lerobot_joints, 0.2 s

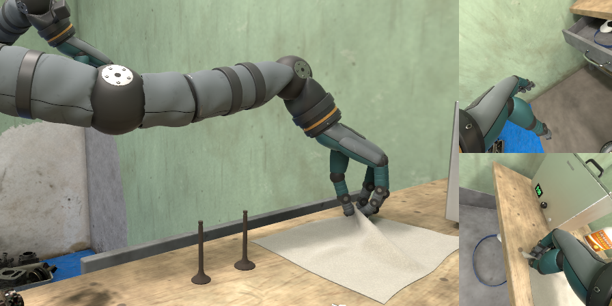R joints 73 31 -43 37 27 -69 40, 638 -402 915, 0 0 -100, 75 -66 0, 0, tips 15 38 125, 21 52 126, 4 54 125, -12 54 122, -28 56 109. L joints 97 41 -73 122 69 -98 75, 430 93 1052, 0 0 -100, -100 0 0, 96, tips 15 12 123, 21 -106 124, 4 -106 125, -13 -107 122, -28 -104 102. Torso joints 705. Camera 74 -825 1123, 60 78 -18, 80 -60 0
{"right_j1.pos": 72.5, "right_j2.pos": 31.0, "right_j3.pos": -43.0, "right_j4.pos": 36.6, "right_j5.pos": 27.4, "right_j6.pos": -68.8, "right_j7.pos": 40.1, "right_grip.pos": 0, "right_thumb_x.pos": 14.8, "right_thumb_y.pos": 37.5, "right_thumb_z.pos": 124.6, "right_index_x.pos": 20.8, "right_index_y.pos": 51.8, "right_index_z.pos": 125.6, "right_middle_x.pos": 4.2, "right_middle_y.pos": 53.8, "right_middle_z.pos": 125.3, "right_ring_x.pos": -12.3, "right_ring_y.pos": 54.1, "right_ring_z.pos": 121.9, "right_little_x.pos": -27.8, "right_little_y.pos": 56.5, "right_little_z.pos": 109.3, "left_j1.pos": 96.9, "left_j2.pos": 41.2, "left_j3.pos": -73.3, "left_j4.pos": 121.5, "left_j5.pos": 68.9, "left_j6.pos": -98.1, "left_j7.pos": 75.4, "left_grip.pos": 100, "left_thumb_x.pos": 15.0, "left_thumb_y.pos": 12.0, "left_thumb_z.pos": 123.1, "left_index_x.pos": 21.1, "left_index_y.pos": -105.6, "left_index_z.pos": 124.2, "left_middle_x.pos": 4.0, "left_middle_y.pos": -106.2, "left_middle_z.pos": 125.3, "left_ring_x.pos": -12.6, "left_ring_y.pos": -106.9, "left_ring_z.pos": 121.5, "left_little_x.pos": -28.2, "left_little_y.pos": -104.4, "left_little_z.pos": 102.2, "t1.pos": 704.7}

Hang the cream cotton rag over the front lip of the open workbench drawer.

{"right_j1.pos": 72.7, "right_j2.pos": 30.8, "right_j3.pos": -43.1, "right_j4.pos": 36.1, "right_j5.pos": 27.4, "right_j6.pos": -68.6, "right_j7.pos": 39.9, "right_grip.pos": 0, "right_thumb_x.pos": 14.8, "right_thumb_y.pos": 43.5, "right_thumb_z.pos": 124.7, "right_index_x.pos": 20.8, "right_index_y.pos": 47.6, "right_index_z.pos": 125.4, "right_middle_x.pos": 4.2, "right_middle_y.pos": 48.8, "right_middle_z.pos": 125.3, "right_ring_x.pos": -12.3, "right_ring_y.pos": 48.1, "right_ring_z.pos": 121.9, "right_little_x.pos": -27.8, "right_little_y.pos": 51.5, "right_little_z.pos": 109.3, "left_j1.pos": 97.0, "left_j2.pos": 41.2, "left_j3.pos": -73.3, "left_j4.pos": 121.5, "left_j5.pos": 68.9, "left_j6.pos": -98.1, "left_j7.pos": 75.4, "left_grip.pos": 100, "left_thumb_x.pos": 15.0, "left_thumb_y.pos": 12.0, "left_thumb_z.pos": 123.1, "left_index_x.pos": 21.1, "left_index_y.pos": -105.6, "left_index_z.pos": 124.2, "left_middle_x.pos": 4.0, "left_middle_y.pos": -106.2, "left_middle_z.pos": 125.3, "left_ring_x.pos": -12.6, "left_ring_y.pos": -106.9, "left_ring_z.pos": 121.5, "left_little_x.pos": -28.2, "left_little_y.pos": -104.3, "left_little_z.pos": 102.2, "t1.pos": 704.6}
